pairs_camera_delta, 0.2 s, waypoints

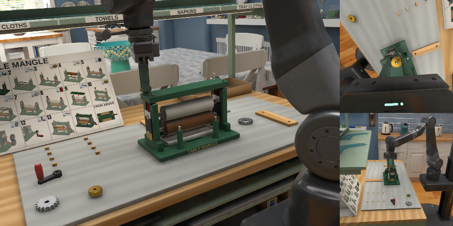R -67 -73 861, 7 95 31, -18 -29 94, 30. Base. Camera 1184, -7 -94 -32

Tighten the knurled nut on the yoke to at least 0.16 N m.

position x=+0 y=+0 z=+0 rotation rx=+0.8 ry=+11.6 rz=+3.9 grip=-3 | base forward=+0 left=+0 turn_left=+0.0
